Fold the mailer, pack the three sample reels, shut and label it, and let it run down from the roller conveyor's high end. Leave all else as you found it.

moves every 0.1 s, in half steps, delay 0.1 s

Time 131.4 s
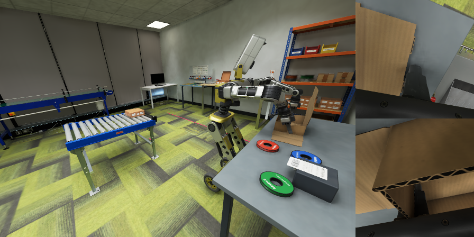C521 R693622454531591472567500574002e624542428 L759623534500600500566501575000e731548597

L491504489
L491502489500500500500
L493498491
L493488491
L493478491497502504500
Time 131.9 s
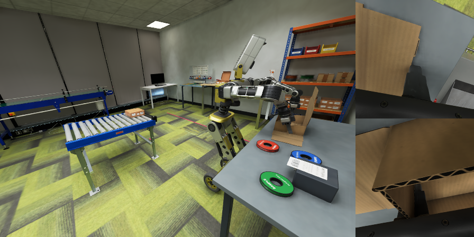C521 R693622454531591472567500574002e624542428 L757623533501600501566499575000e731548597

L493476491486502512500
L493480491477500521500
L495484491472500524500
L493488491470500526500
L493490491470500526500
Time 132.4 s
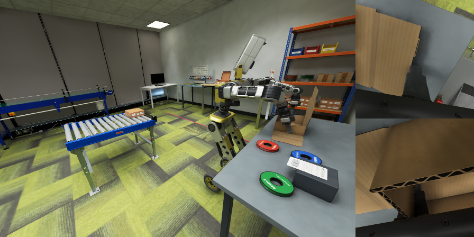C521 R693622453531591472567500574002e624542428 L757618532486598485565520574000e729548602

L493494491470500526500
L495496491470500526500
L495498491472502526500
L493500489472502524500
L490500486475500521500
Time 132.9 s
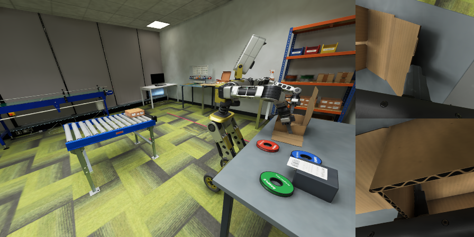C521 R693622453531591472567500574002e624542428 L756617531465585460556553564000e728550603

L483494477476496513500
L472488466479492505500
L464484457484488496500
L464478457487488492500
L462474456491490493500
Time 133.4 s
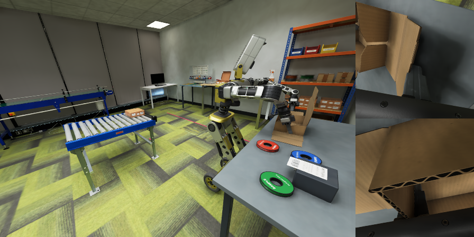C521 R693622453531591472567500574002e624542428 L750614524465574443549567556000e725549608

L458474452495492495500
L457470450495494495500
L464468457495496495500
L479480475
L493492489
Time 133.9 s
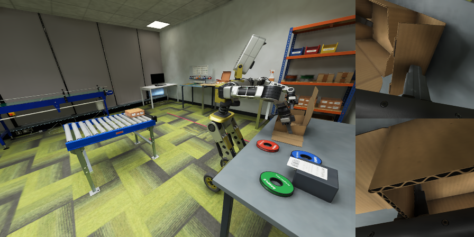C521 R693622453531591472567500574002e624542428 L740606513472573437549567556000e723549610

hold
L500502498
hold
L500504498505498497540
L496506497512496488540
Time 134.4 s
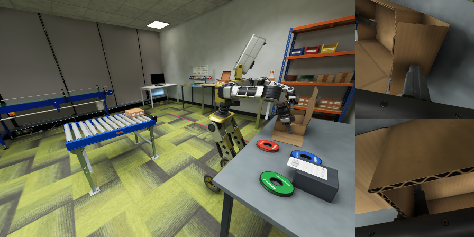C521 R693622453531591472567500574002e624542428 L740606513473573438549566556000e723549610

L486496486517498482540
L472478468519500480532
L465472459521500483500
L465478459518500486500
L467492459516500490500
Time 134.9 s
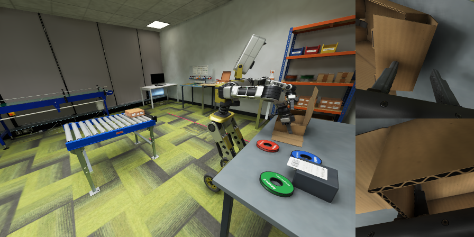C521 R693622453531591472567500574002e624542428 L734601506486586450557548566060e728548603

L469504461511502493500
L472512466509502495500
L476520470509500493500
L483526477512500489500
L491528489514500488500
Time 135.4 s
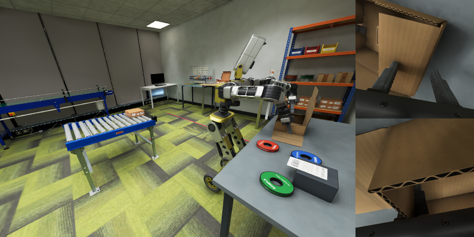C521 R693622453531591472567500574002e624542428 L726604497492591459561536570060e734548590

L495528495518500484500
L498530498525500479500e518492442
L500532498523500477500e512492439
L502540498517500476500
L504542501511498477500
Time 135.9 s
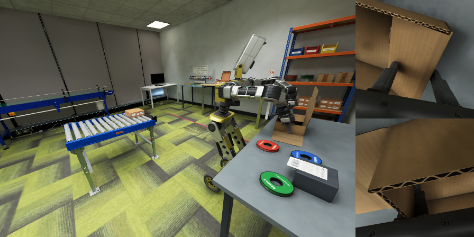C521 R693622453531591472567500574002e624542428 L725611496509597477565512575060e738547577

L504540503505498478500
L507532507497500479500
L511526512489500478500
L511518512486500484500
L505508505493500493500
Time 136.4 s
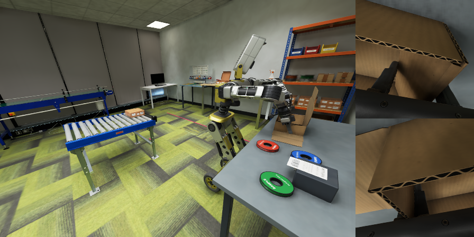C521 R693622453531591472567500574002e624542428 L726620498529592475565500576060e737551577

hold
hold
L509502507500500500460
L514502514500500500460
L512500512500500500460
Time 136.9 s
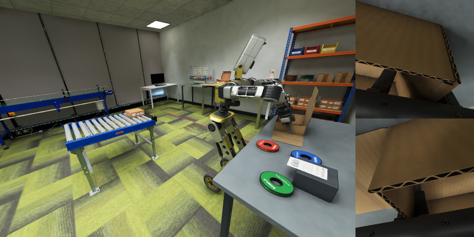C521 R693622453531591472567500574002e624542428 L727620499530591473566501575043e737551579

L511502510502498498480
hold
hold
hold
hold
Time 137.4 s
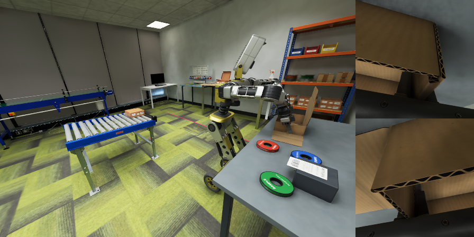C521 R693622454531591472567500574002e624542428 L729620501530591473566501576011e737551581

L501504496502500500497
hold
hold
L499504496500498500496
hold
